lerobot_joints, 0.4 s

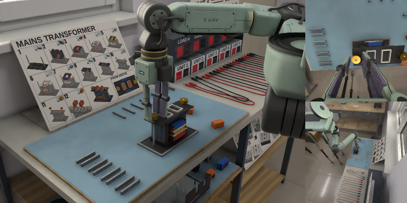R joints 80 98 -77 130 -76 95 63, 573 -84 128, 0 0 -100, -21 -98 0, 31. Torso joints 581. Base. Camera 171 516 512, 50 -74 -44, -83 -56 0
{"j1.pos": 79.7, "j2.pos": 97.9, "j3.pos": -77.2, "j4.pos": 129.8, "j5.pos": -75.8, "j6.pos": 94.6, "j7.pos": 63.4, "grip.pos": 26, "t1.pos": 580.7, "forward.pos": 0.0, "left.pos": 0.0, "turn_left.pos": 0.0}

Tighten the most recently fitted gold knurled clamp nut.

{"j1.pos": 78.9, "j2.pos": 95.4, "j3.pos": -76.7, "j4.pos": 129.7, "j5.pos": -77.4, "j6.pos": 96.9, "j7.pos": 11.9, "grip.pos": 26, "t1.pos": 582.6, "forward.pos": 0.0, "left.pos": 0.0, "turn_left.pos": 0.0}
